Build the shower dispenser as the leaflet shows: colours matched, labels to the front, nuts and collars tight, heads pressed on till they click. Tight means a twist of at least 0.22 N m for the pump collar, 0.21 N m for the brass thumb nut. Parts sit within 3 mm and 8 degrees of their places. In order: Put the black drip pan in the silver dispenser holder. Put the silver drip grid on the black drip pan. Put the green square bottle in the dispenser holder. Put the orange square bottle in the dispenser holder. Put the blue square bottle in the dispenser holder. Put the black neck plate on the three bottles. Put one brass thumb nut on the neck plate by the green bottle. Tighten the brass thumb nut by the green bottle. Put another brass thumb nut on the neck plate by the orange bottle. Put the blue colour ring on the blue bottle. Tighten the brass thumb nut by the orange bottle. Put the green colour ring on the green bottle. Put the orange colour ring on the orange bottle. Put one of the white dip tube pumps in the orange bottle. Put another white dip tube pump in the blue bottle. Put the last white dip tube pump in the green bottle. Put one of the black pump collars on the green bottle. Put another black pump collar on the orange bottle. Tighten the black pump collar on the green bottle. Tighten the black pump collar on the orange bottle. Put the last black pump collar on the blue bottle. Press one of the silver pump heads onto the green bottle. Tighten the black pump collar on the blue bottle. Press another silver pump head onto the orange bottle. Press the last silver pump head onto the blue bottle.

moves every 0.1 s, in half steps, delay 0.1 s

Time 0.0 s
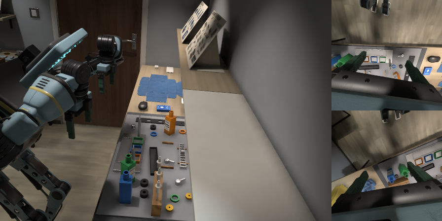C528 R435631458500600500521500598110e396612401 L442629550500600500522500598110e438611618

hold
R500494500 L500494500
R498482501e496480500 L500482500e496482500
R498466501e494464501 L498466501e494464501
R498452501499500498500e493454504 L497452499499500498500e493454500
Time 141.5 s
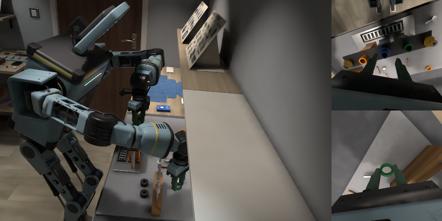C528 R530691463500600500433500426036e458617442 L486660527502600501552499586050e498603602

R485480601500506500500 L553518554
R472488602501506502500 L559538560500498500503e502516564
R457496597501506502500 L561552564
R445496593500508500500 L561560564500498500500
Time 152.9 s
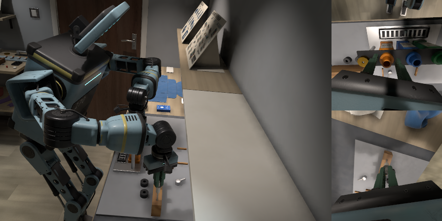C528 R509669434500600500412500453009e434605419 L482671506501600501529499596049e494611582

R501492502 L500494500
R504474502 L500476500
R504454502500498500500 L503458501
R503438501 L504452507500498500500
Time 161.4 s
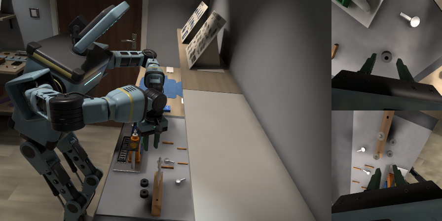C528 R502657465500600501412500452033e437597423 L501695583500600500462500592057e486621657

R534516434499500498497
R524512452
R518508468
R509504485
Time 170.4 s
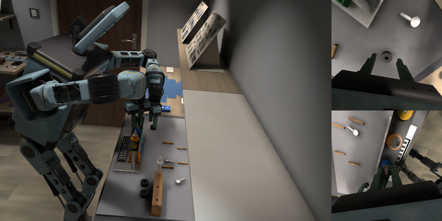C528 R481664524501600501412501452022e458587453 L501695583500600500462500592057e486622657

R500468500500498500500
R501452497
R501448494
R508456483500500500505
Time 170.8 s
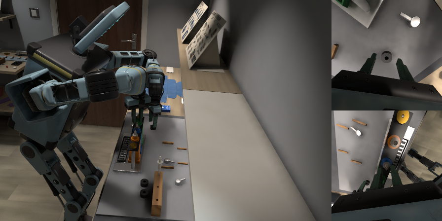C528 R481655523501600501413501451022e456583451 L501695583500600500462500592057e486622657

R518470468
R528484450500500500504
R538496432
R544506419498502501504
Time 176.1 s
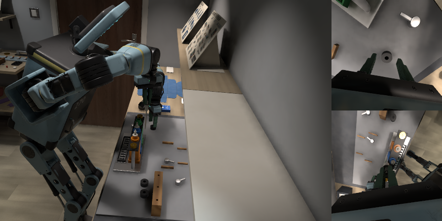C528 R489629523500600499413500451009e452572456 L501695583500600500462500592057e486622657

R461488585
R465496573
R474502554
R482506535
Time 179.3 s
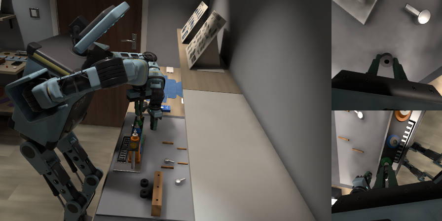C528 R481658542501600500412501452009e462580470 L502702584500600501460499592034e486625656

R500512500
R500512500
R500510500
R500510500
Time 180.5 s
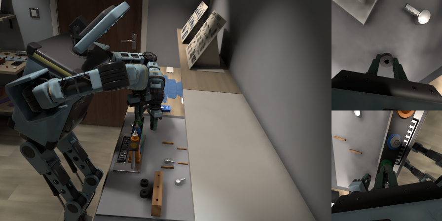C528 R481664542501600500412501452009e463583471 L502702584500600501460499592034e486625656

R499500498500500500514
R500500500500500500513
hold
R500500500
R500488500
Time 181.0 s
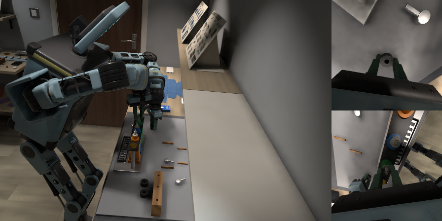C528 R481664542501600500412501452022e463583471 L502702584500600501460499592034e486625656

R498468501500498500500
R499452498 L499490498
R500446493500498500500 L499472498
R503452475500496500500 L497450492
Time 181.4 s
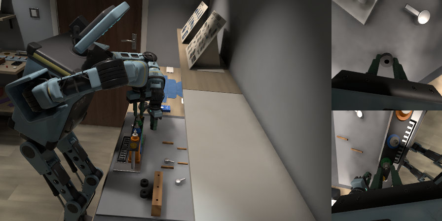C528 R481656542501600500413501451022e461579469 L502701584500600501461499592034e486624656

R506466456500492500500 L492430479500498500500e509464492
R510482433500488500508 L485420465502496499500
R513494412500484500500 L480416453502494499500
R514506402501480502509 L477414444500494500500
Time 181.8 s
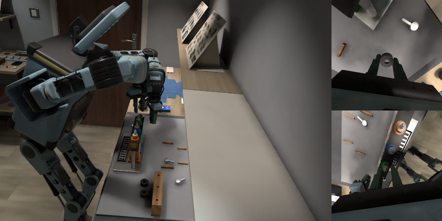C528 R483649530502600500417502445030e456579456 L499685578500600501458500591034e489617652

R514516397499480503500 L475416440500494500500
R517526398498482501508e465524425 L474420436500494500500e525456442
R516534401499482498500 L473424434500492500500e523452439
R515544403500480500508 L471430431500492500500
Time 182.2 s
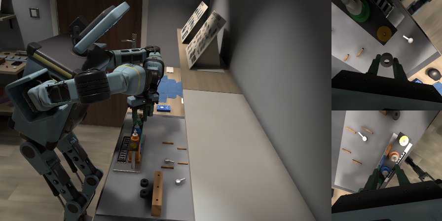C528 R486653507501600500426501433046e448585438 L494667565501600501454500589034e494607640

R517552407498480501500 L470438429500492500500
R518558411498482501503 L471454431500494500500
R515564415500484500500 L472474435500494500500
R514568416499484498500 L474490443
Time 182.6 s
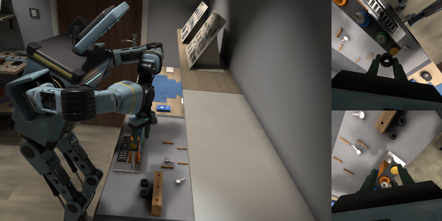C528 R489666487500600500436500423057e441595427 L487655550501600501449500586034e497601623

R515568418499484498500e472536466 L480500456498496501500
R514570421500484500500e476534473 L489504474
R517570421500484500500e482538478 L496504490
R516568427498486501500e484536482
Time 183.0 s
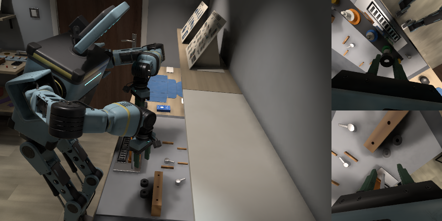C528 R492681469500600501446500416057e435603420 L483654541501600501447500585034e498601617

R515560434499488498500e491530489
R516548446499490498500
R511536460500494500500
R510518478500496500500
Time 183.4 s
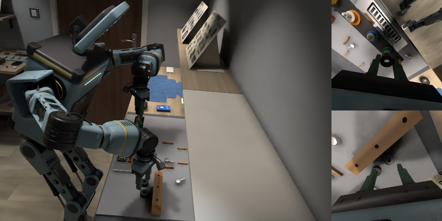C528 R495693455500600500454500411057e434609418 L483655541501600501447500585034e498600617

R504508491
hold
hold
R501502502 L498502501
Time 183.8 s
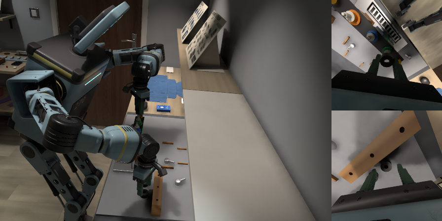C528 R496695453500600500455500411057e434610418 L483655541501600501447500585034e498600617

R501506502499502498500 L497506502
R501510502499504498500 L498510501500502500500
R501512502500504500500 L500512500
R502512499500502500500 L500510500
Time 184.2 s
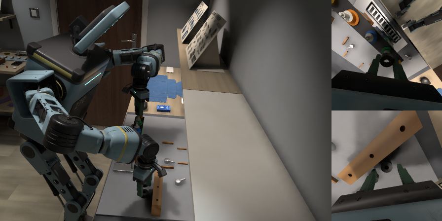C528 R496697454500600500453500412057e435610419 L483656542501600501447500585034e498601617

R502510499 L500510500
R500510500 L500510500
R498512501 L500510500
R500512500 L500510500
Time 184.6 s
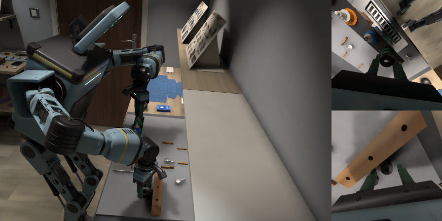C528 R497699454500600500453500412057e435612419 L483659542501600501448500585034e498603617

R500510500 L500510500
R500510500 L500510500
R500512500 L500510500
R500510500500500500460 L500510500
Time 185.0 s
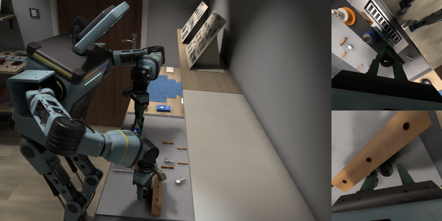C528 R497702454500600500453500412057e436613419 L483661542501600500448500585034e498604617

R500504500500500500460 L500510500e500498500
R500500500500500500460 L498510501
R500498500500500500463 L498510501
L500510500
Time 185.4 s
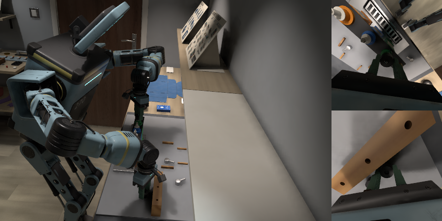C528 R497702454500600500453500412033e436613419 L483663542501600501448500585034e498604617

L502510499
L502510499
L500510500
L498508501
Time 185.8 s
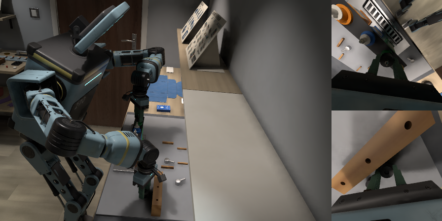C528 R497702454500600500453500412033e436613419 L483665542501600501448500585034e499606617

hold
hold
L500504500502544499500
L501504497502590499500
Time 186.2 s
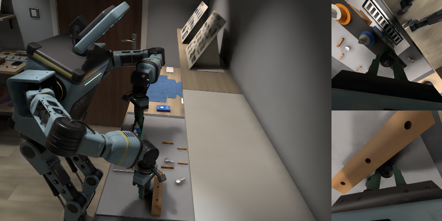C528 R497702454500600500453500412033e436613419 L483666542502600501459500591034e499606617

L501504497502608499500e502508499
L499504498500610500500
L499504498500608500500
L499504498500608500500e500504500
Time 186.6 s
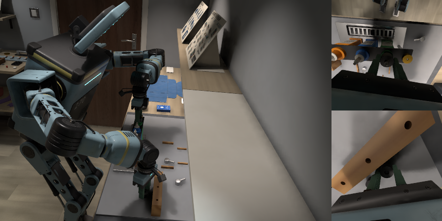C528 R497702454500600500453500412033e436613419 L483666542502600501538498593034e499608616

L499504498500610500500
L499504498500610500500
L499504498500610500500
L499504498500608500500e501506502
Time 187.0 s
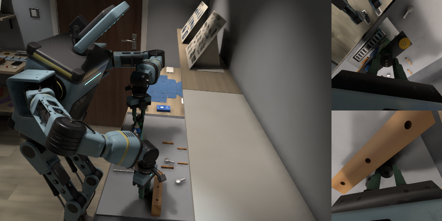C528 R497702454500600500453500412033e436613420 L483666542502600501594498535034e499609616

L499504498501608502500
L499504498501610502500
L500504500500610500500e500504504
L500504500500608500500
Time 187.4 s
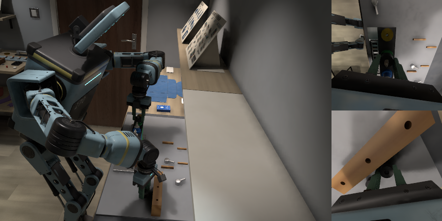C528 R497702454500600500453500412033e436613419 L483666542502600501589499455034e499610616

L499504498501608502500
L499504498501604502500
L500504500500580500500
L500502500500552500500e500500504
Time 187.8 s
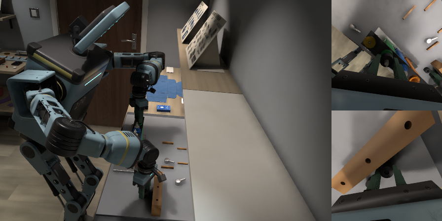C528 R497702454500600500453500412033e436613419 L483666541502600501537501407034e499612616

L500502500500538500500
L499502498500536500500
L500502500500536500500
L500502500500542500500
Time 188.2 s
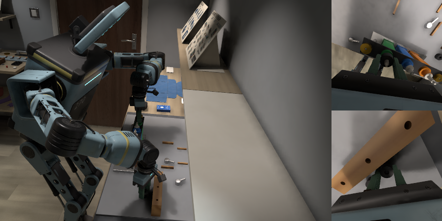C528 R497702454500600500453500412033e436613419 L483666542502600501510501401034e499612616

L500504500500568500500e500500500
L500504500500594500500
L500504500500606500500
L500504500501608502500
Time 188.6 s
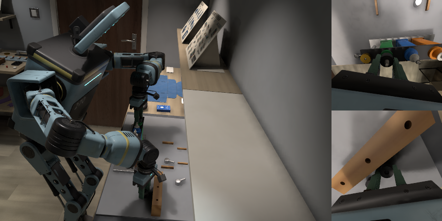C528 R497702454500600500453500412033e436613419 L483666542502600501449502414034e499612616

L500502500501608502500e500502500
L500502500500604500500
L500502500500578500500
L500502500500550500500
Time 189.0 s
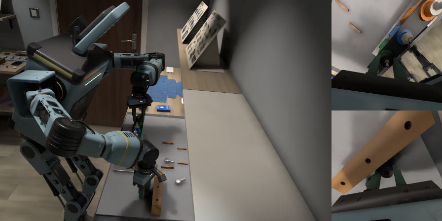C528 R497702454500600500453500412033e436613419 L483666542502600501405502469034e499613616

L500502500500540500500
L500502500500536500500
L499502498500536500500e499496498
L499502498500534500500
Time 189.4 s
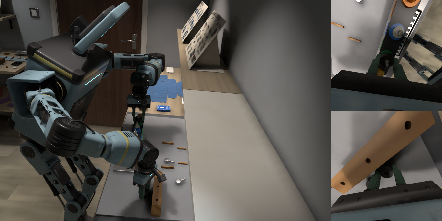C528 R497702454500600500453500412033e436613419 L483666542502600501400502498034e499613616

L500502500500520500500
L500502500500506500500
hold
hold
L500502500500500500514
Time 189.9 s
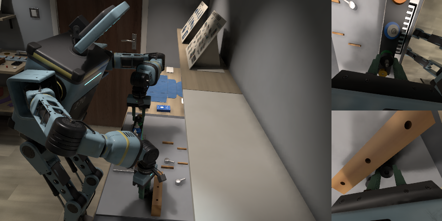C528 R497702454500600500453500412033e436613419 L483666542502600501400502507034e499613616

L500502500500500500513
hold
hold
L500500500500474500500
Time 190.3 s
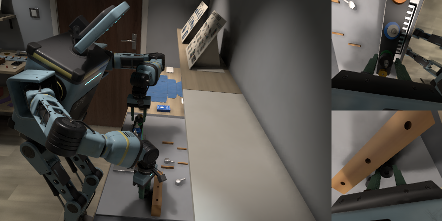C528 R497702454500600500453500412033e436613419 L483667542502600501400502507047e499613616

L500500500500430500500
L500500500499400498500
L500500500499390498500e500494500
L500500500498388501500
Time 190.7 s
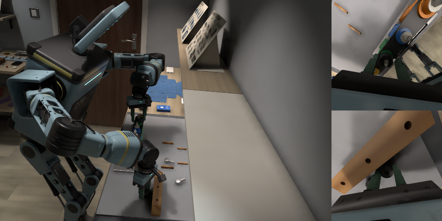C528 R497702454500600500453500412033e436613419 L483667542502600501417503444047e499613616

L502500499498388501500
L500500500500390500500e500492496
L499500498500390500500
L499500498499390498500
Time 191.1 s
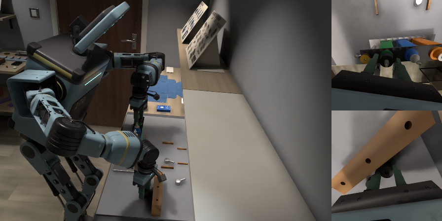C528 R497702454500600500453500412033e436613419 L483667541502600501487501401047e499612616

L500500500499388498500e500494500
L501500502500388500500
L500500500498390501500
L500500500497390499500e498494501
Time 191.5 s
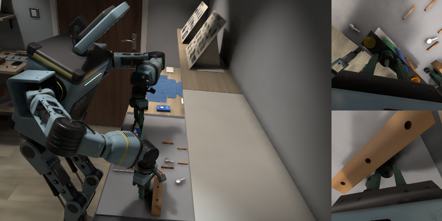C528 R497702454500600500453500412033e436613419 L483667541502600501566500425047e499611616

L500500500500390500500
L500500500500390500500
L500502500500388500500e501496502
L500500500499388498500
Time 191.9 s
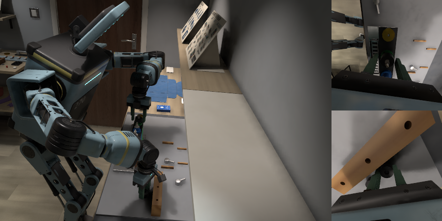C528 R497702454500600500453500412033e436613419 L483667541502600501600498500047e499610616

L500500500499390498500
L500498500498390501500e499494503
L500500500498390501500
L500500500500390500500e500492500
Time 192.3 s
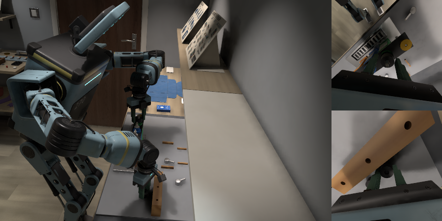C528 R497702454500600500453500412033e436613419 L483666541502600501567498574047e499609616

L500502500500388500500
L500500500497388499500
L500500500497390499500e498490501
L500500500500390500500
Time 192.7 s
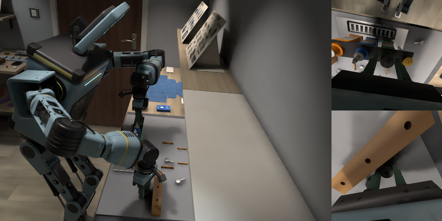C528 R497702454500600500453500412033e436613419 L483667542502600501488499599047e499608616

L500498500500390500500
L500500500500414500460
L500500500499458498460
L500500500500490500460
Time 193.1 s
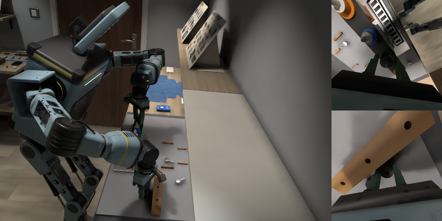C528 R497702454500600500453500412033e436613419 L483667541502600501434500575034e499607616

L500500500500500500490
L500500500500526500490
L500500500500572500490e500502504
L500502500500602500500
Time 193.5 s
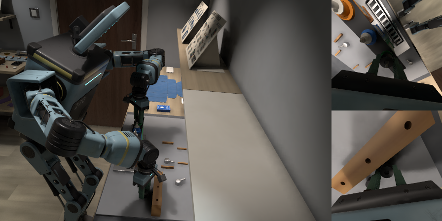C528 R497702454500600500453500412033e436613419 L483667542502600501455500589034e499607616

L500502500500610500500e500502500
L500500500501610502500
L501500497501610502500
L501502497500612500500
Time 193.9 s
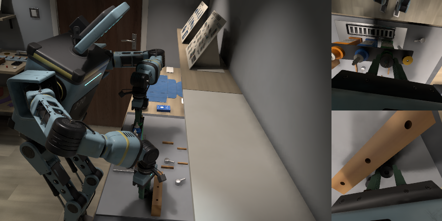C528 R497702454500600500453500412033e436613419 L483667542501600501536498593034e499609616

L500502500500612500500e499500498
L499502498500612500500
L499502498500612500500
L499502498500610500500
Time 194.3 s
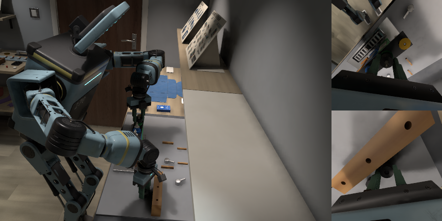C528 R497702454500600500453500412033e436613419 L483667542502600501594498534034e499610616

L499502498500612500500
L499502498502612499500e501500497
L499502498502612499500
L498502497502612499500
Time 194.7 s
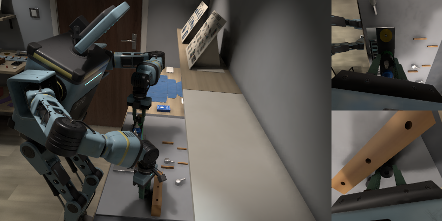C528 R497702454500600500453500412033e436613419 L483667542501600501588500452033e499611616

L496502498500612500500
L496502498500612500500e500500500
L496502498499610498500
L496502498500610500500
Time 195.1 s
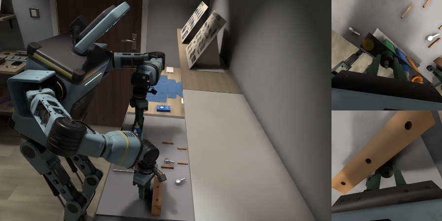C528 R497702454500600500453500412033e436613419 L483667542501600501523501403033e499612616

L497500499500612500500
L497500499500612500500e500500500
L497500499500612500500
L497500499500612500500
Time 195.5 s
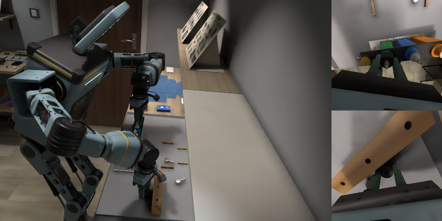C528 R497702454500600500453500412033e436613419 L483667542502600501442502419033e499613616

L497500499500612500500e500502500
L499500498500612500500
L499500498500612500500
L500500500500586500500
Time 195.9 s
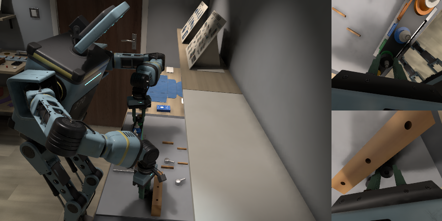C528 R497702454500600500453500412033e436613419 L483667542502600501400502490033e499614616

L500500500500540500500
hold
hold
L500500500500500500515
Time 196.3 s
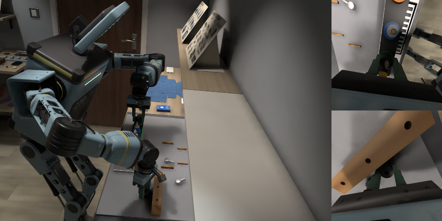C528 R497702454500600500453500412033e436613419 L483667542502600501400502508033e499614616

L500500500500500500513
hold
hold
L500500500500492500500
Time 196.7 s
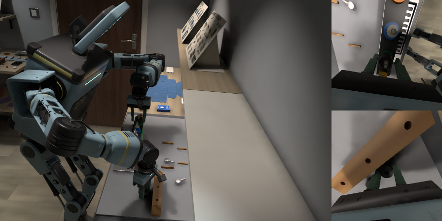C528 R497702454500600500453500412033e436613419 L483667541502600501400502508046e499614616

L500500500500456500500e500492500
L500500500497418499500
L500500500497400499500
L500500500500398500500e500496500
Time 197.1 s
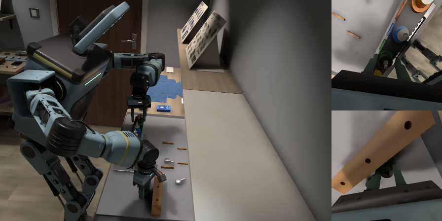C528 R497702454500600500453500412033e436613419 L483667542502600501410502457046e499613616

L500500500500398500500
L500500500500396500500
L500502500498396501500e500496500
L500500500497398499500
